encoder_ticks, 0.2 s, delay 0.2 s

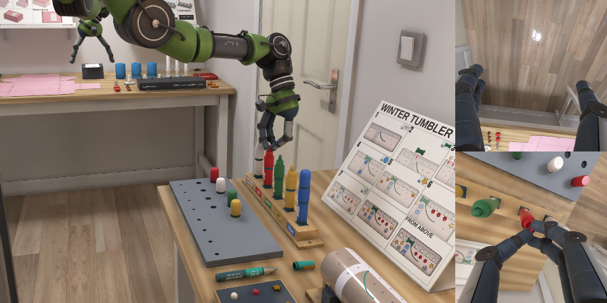R joints -12 25 58 -30 -82 -97, 601 -142 134, -12 15 -98, -36 91 18, 0, tips 0 -6 144, 12 8 146, -12 0 144. L joints 65 32 64 -38 -110 -74, 254 741 238, 0 0 -100, -100 0 0, 126, tips 0 75 145, 12 -74 147, -12 -74 147. Torso joints 841. Base. Camera 72 -1178 519, 34 88 -33, 93 -36 2
1914,2338,2705,1709,1121,944,0,0,-6,144,12,8,146,-12,0,144,2787,2407,2777,1612,794,1207,126,0,75,145,12,-74,147,-12,-74,147,841,0,0,2048

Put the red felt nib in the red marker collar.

1913,2335,2714,1710,1115,941,0,0,7,137,12,-11,137,-12,-6,140,2788,2406,2778,1612,794,1206,126,0,75,145,12,-74,147,-12,-74,147,841,0,0,2048
